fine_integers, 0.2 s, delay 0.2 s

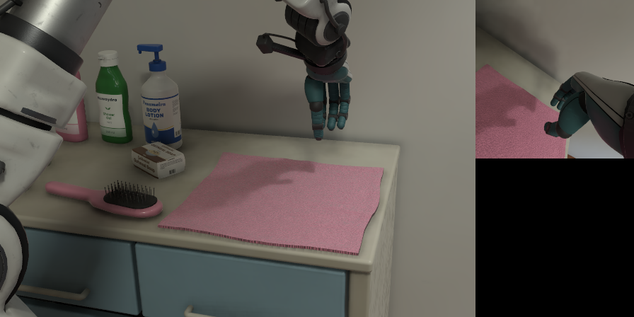R 905 -307 935, 0 0 -100, 100 -1 0, 34, tips 15 23 124, 21 71 125, 4 72 125, -12 72 122. Camera -103 -496 1305, 88 29 -38, 30 -95 -4
90481,-30660,93522,-22336,-22028,23,3373,1501,2269,12396,2097,7105,12507,406,7179,12486,-1244,7175,12179

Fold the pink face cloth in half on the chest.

94515,-37886,90207,-22396,-21990,2,3419,1512,2230,12402,2095,7127,12510,407,7113,12429,-1247,7169,12182
